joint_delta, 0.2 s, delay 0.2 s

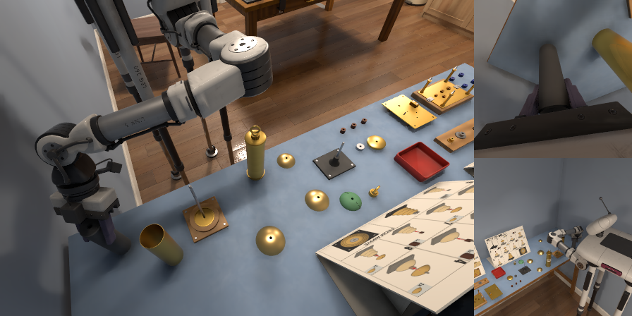R joints 1 98 95 110 110 73 109, 576 -463 114, 32 -32 -89, 70 71 0, 44. Torso joints 679. Base. Camera 918 -294 618, -50 32 -81, 61 79 -7

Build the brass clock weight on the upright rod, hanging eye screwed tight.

R494548434498434541517490 B500500500
